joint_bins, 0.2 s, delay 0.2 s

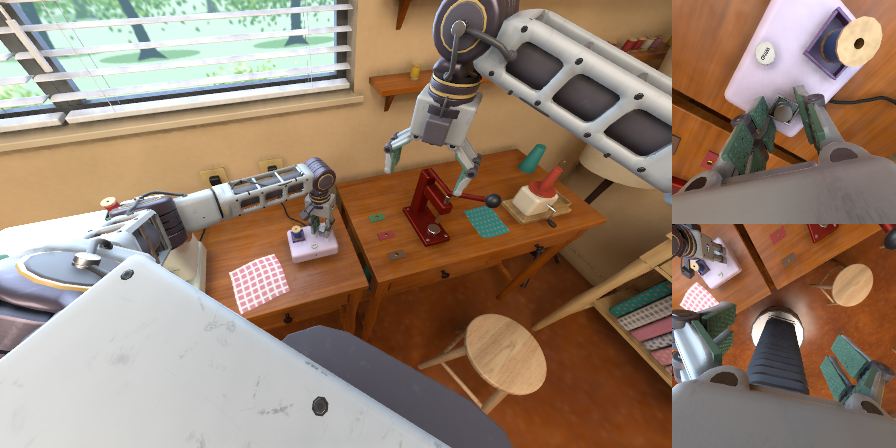R joints 91 11 -74 90 -89 106 -101, 502 79 454, 0 0 -100, 0 -100 0, 112. L joints 36 50 -51 87 59 -83 -145, 568 355 71, 0 0 -100, -14 99 0, 36. Torso joints 462. Camera 96 40 764, 56 31 -77, 48 -88 0

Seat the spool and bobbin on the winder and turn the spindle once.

128 128 128 128 128 128 128 255 127 128 129 128 127 128 138 60 128
